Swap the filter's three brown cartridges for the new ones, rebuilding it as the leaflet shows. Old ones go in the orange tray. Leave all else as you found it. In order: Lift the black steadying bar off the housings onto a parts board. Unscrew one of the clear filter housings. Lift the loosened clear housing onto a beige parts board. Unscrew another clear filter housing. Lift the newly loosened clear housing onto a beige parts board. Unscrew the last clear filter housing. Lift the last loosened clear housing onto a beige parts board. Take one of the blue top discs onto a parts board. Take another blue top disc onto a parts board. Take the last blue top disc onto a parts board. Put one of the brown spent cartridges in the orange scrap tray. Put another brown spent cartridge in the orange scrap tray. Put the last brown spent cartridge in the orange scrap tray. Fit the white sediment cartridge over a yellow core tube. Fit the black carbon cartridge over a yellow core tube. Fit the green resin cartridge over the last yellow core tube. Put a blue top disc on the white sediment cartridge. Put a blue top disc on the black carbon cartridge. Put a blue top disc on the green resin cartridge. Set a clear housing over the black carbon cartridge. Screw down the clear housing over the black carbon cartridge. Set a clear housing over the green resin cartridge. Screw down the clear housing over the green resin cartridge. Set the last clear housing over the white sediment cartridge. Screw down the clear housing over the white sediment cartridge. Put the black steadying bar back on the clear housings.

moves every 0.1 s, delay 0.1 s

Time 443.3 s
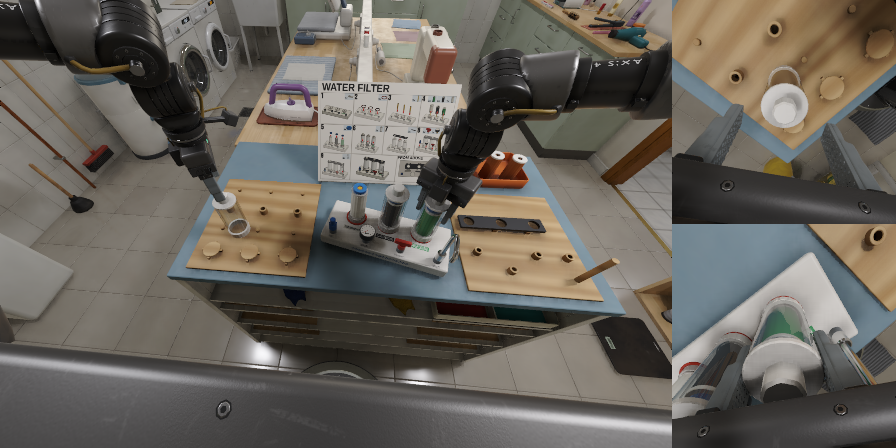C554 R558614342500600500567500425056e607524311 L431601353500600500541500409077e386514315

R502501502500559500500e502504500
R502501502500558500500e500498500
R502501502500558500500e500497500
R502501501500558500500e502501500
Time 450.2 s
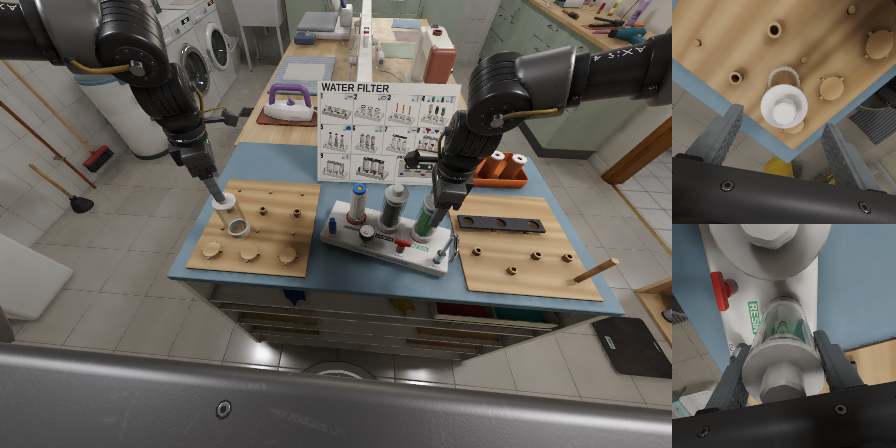C554 R558615342500600500527500596056e603517310 L431602353500600500541500409077e385514315

R500500502500551500500
R500500502500551500500
R500500502500551500500
R500500502500551500500
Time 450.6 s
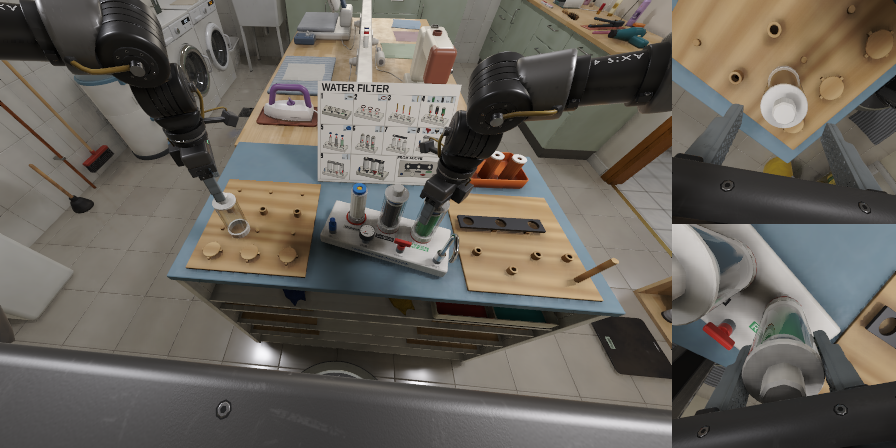C554 R559615342500600500582500557056e605521311 L431602353500600500541500409077e385514315

R500500502500551500500e501504501
R500500503500551500500
R500500503500551500500
R500500503500551500500
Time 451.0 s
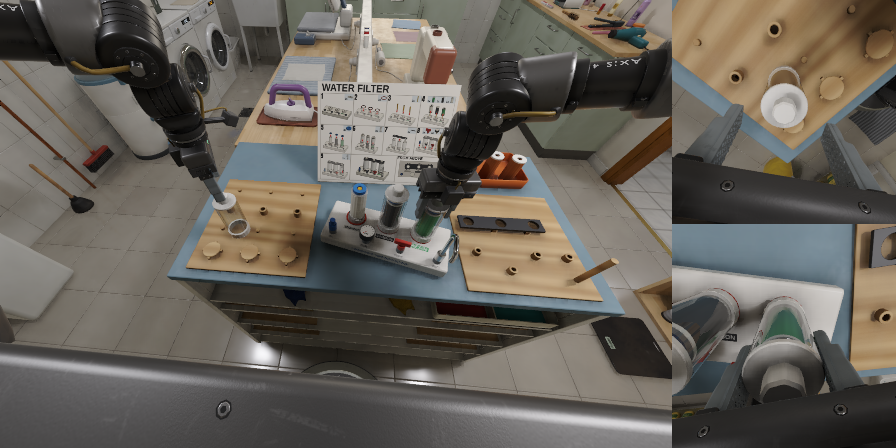C554 R558615342500600500600500491056e606523311 L431602353500600500541500409077e386514316

R501500503500551500500e499497500
R501500503500552500500e497494499
R501500502500551500500e499498500
R501500502500549500500
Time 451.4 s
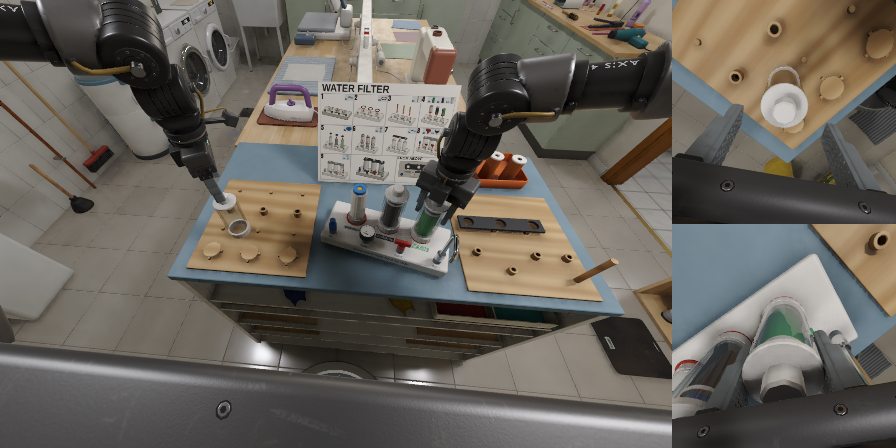C554 R558615342500600500570500429056e607523312 L431602353500600500541500409077e386514316

R501500502500544500500
R501500502500537500500e498496499
R501500502500530500500e497492498
R501500502500523500500
